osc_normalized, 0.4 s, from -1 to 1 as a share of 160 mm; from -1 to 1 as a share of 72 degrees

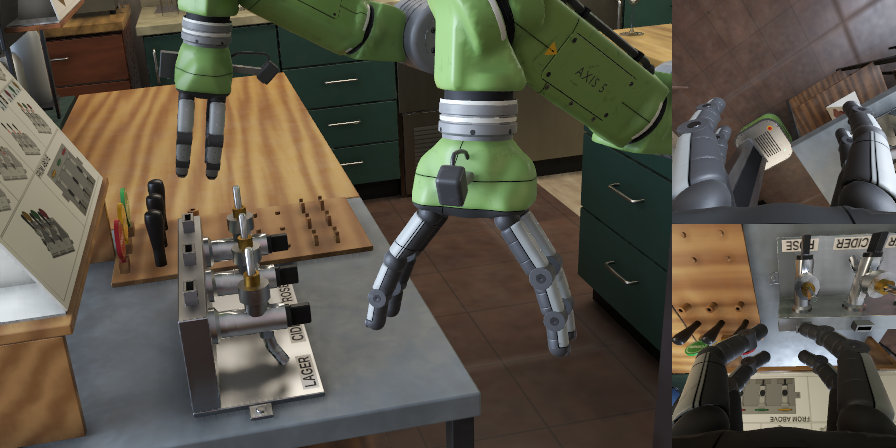R 630 -90 193, 21 -1 -98, 0 100 -1, 35, tips 18 -25 146, 18 25 146, -18 25 147, -18 -25 147. L 422 361 168, 11 16 -98, 84 -54 0, 126, tips 18 74 147, 18 -74 147, -18 -74 147, -18 74 147. Base. Camera 607 924 501, -13 -92 -38, -98 17 -7

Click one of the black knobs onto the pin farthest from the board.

[0.328, -0.406, -0.151, 0.008, -0.015, 0.000, 0.43, 0.000, 0.000, 0.000, 0.000, 0.000, 0.000, 0.000, 0.000, 0.000, 0.000, 0.000, 0.000, 0.002, -0.001, 0.000, 0.000, 0.000, 0.000, -1.00, 0.000, 0.000, 0.000, 0.000, 0.000, 0.000, 0.000, 0.000, 0.000, 0.000, 0.000, 0.000, 0.000, 0.000, 0.000]
